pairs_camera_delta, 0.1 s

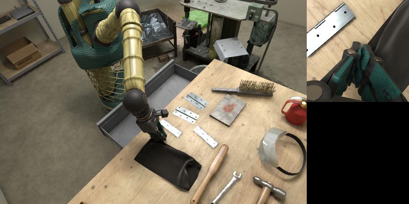R 28 148 830, 40 65 65, -20 75 -63, 4. Camera 1673, -13 -62 -77

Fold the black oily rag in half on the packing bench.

position x=+1 y=+0 z=+1 rotation rx=+0.1 ry=+0.0 rz=+0.0 grip=-3
